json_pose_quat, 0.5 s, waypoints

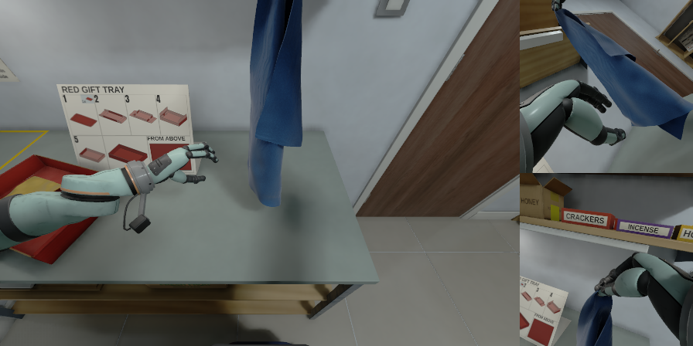R 526 -29 1338, 27 66 -70, 95 -4 32, 0, tips 10 40 104, 18 40 105, 2 41 107. L 488 120 997, 45 -56 -70, -44 54 -72, 40, tips 13 -13 104, 18 -66 105, 3 -65 105. Base. Head 0 36. Camera 178 1 1314, 68 0 -73, 0 -100 0
{"right": {"position": [0.526, -0.029, 1.338], "rotation": [0.136, -0.624, -0.679, -0.363], "gripper": 0.000, "thumb": [0.010, 0.040, 0.104], "index": [0.018, 0.040, 0.105], "middle": [0.002, 0.041, 0.107]}, "left": {"position": [0.488, 0.120, 0.997], "rotation": [0.130, -0.311, 0.867, -0.367], "gripper": 0.040, "thumb": [0.013, -0.013, 0.104], "index": [0.018, -0.066, 0.105], "middle": [0.003, -0.065, 0.105]}, "base": [0.000, 0.000, 0.000], "head": [0.001, 0.629]}

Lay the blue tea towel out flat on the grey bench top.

{"right": {"position": [0.527, -0.029, 1.337], "rotation": [0.137, -0.624, -0.678, -0.363], "thumb": [0.015, 0.061, 0.095], "index": [0.015, 0.026, 0.098], "middle": [0.004, 0.031, 0.101]}, "left": {"position": [0.480, 0.123, 0.972], "rotation": [0.118, -0.270, 0.873, -0.389]}, "head": [0.003, 0.631]}
